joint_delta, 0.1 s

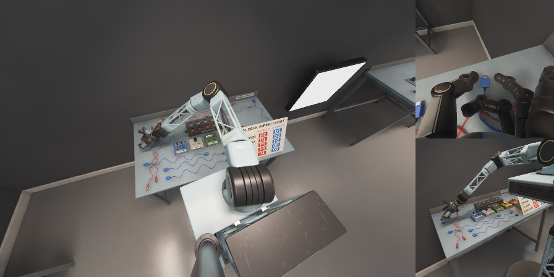R joints 16 90 53 95 13 -13 -5, 745 445 918, 34 70 -63, 89 -46 -3, 33, tips 0 -25 176, 30 122 159, 0 31 178, -30 -25 120. Torso joints 755. Camera 3 176 1892, 49 -21 -85, -40 -92 0

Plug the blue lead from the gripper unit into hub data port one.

R500517502493495492501501t500500500i500503497m500501500r500500499
